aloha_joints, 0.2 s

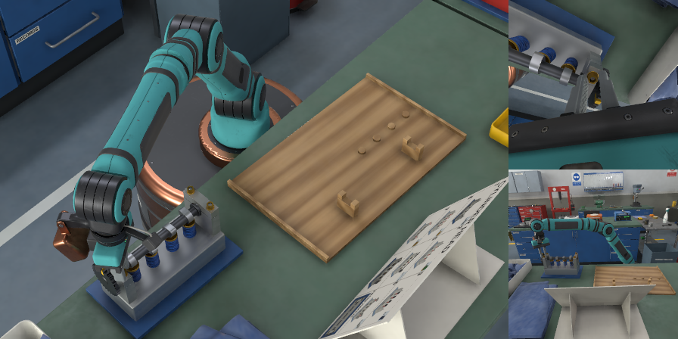R joints 78 30 52 0 97 84, 244 -860 170, 0 0 -100, 31 -95 0, 18. Camera 888 -1549 1533, -29 57 -77, 90 43 -2
[1.361, 0.526, 0.911, 0.003, 1.699, 1.468, 0.17]

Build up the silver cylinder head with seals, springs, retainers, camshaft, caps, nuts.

[1.361, 0.531, 0.893, 0.002, 1.714, 1.135, 0.17]
